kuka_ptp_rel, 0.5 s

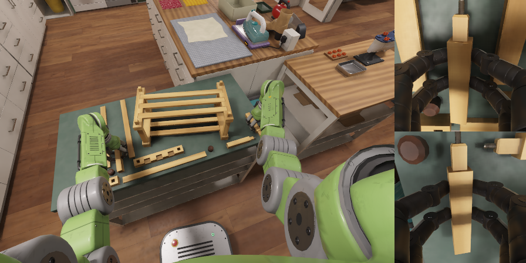R joints 24 30 17 45 144 112 20, 572 -418 31, 0 0 -100, -16 99 0, 18, tips 18 -17 146, 18 17 145, -18 17 145, -18 -17 146. L joints 12 -1 67 18 148 102 -125, 536 293 24, 0 0 -100, 15 -99 0, 18, tips 19 17 145, 18 -17 145, -18 -17 145, -18 17 145. Torso joints 759. Base. Camera 104 -14 793, 54 -10 -84, -19 -98 0

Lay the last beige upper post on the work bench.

R: PTP_REL {A1 -0.01, A2 0.78, A3 -0.78, A4 -2.23, A5 1.58, A6 -3.31, A7 2.08}
R: GRIP(3.4)
L: PTP_REL {A1 -0.10, A2 0.56, A3 -1.27, A4 0.01, A5 0.38, A6 -0.90, A7 0.51}
L: GRIP(3.5)
